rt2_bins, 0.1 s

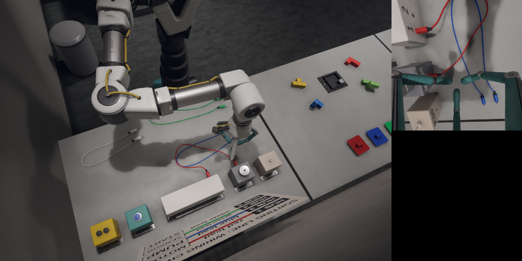R 589 -27 41, 8 0 -100, -75 66 -6, 21, tips 0 -17 168, 15 9 167, -15 9 168. Base. Camera 815 -343 910, -36 23 -90, 45 89 5

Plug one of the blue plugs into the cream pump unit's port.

0 123 134 124 127 130 151 225 128 128 128 128 128 128 128 128 128 128 128 128
